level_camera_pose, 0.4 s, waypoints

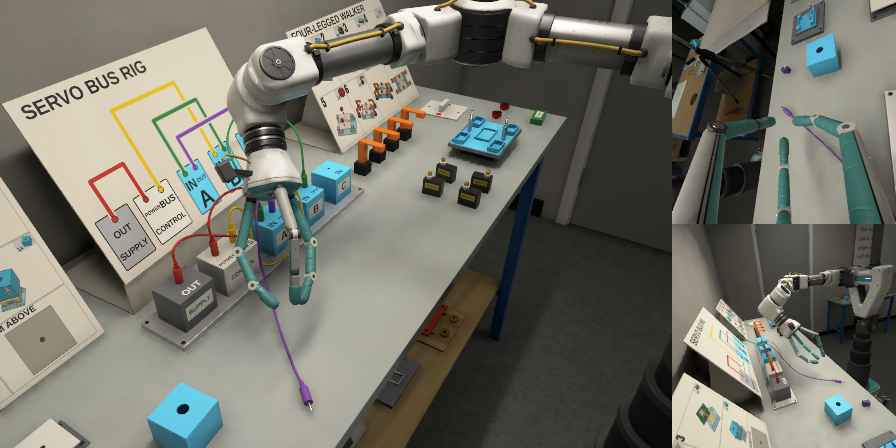R -66 502 544, 17 71 -69, -35 69 63, 31, tips 0 -21 200, 19 11 200, -19 11 200. Base. Camera 610, 0 57 82, 100 1 0
R483625386517571431465569563031t500500500i500500500m500500500 B500500500

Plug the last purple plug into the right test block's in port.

R485641372525564428479577560031
